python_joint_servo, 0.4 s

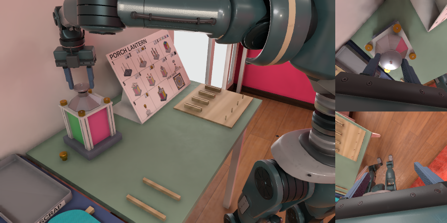R joints 92 52 -62 120 -73 115 -109, 357 -215 416, 0 0 -100, 0 -100 0, 110. L joints 30 99 -48 77 -78 75 -24, 310 658 228, 0 0 -100, -7 -100 0, 53. Torso joints 488. Base. Camera -458 493 614, 82 -12 -55, -15 -99 0
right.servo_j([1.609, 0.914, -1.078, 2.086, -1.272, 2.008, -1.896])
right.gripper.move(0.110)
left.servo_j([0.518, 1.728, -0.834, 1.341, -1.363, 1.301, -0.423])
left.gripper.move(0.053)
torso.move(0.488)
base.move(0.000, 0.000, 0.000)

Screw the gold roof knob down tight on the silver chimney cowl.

left.servo_j([0.518, 1.730, -0.834, 1.343, -1.362, 1.301, -0.423])
left.gripper.move(0.070)
